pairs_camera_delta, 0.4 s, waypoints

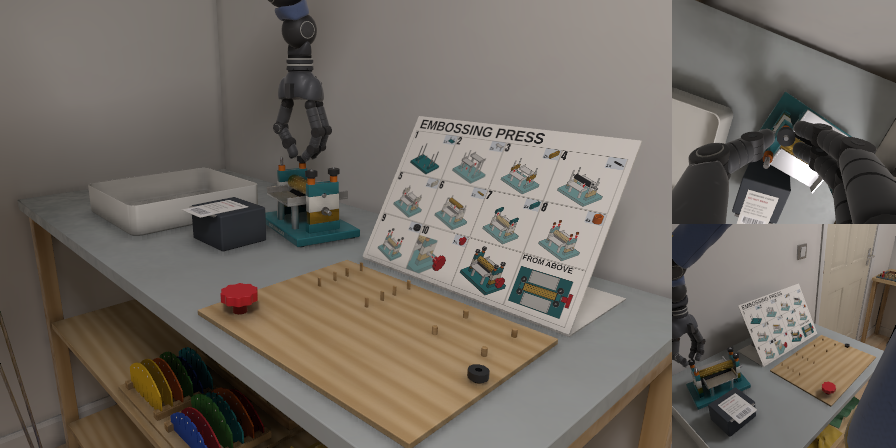R -80 -172 1310, 0 96 29, 85 15 -50, 24, tips 0 -24 177, 15 22 178, -15 23 178. Base. Camera 389, 0 -96 -29

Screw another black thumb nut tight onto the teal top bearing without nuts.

position x=+0 y=-1 z=-1 rotation rx=+0.0 ry=-21.9 rz=-6.6 grip=-1 thumb thumb_x=+0 thumb_y=+0 thumb_z=+0 index index_x=+0 index_y=+0 index_z=+0 middle middle_x=+0 middle_y=+0 middle_z=+0 | base forward=+0 left=+0 turn_left=+0.0
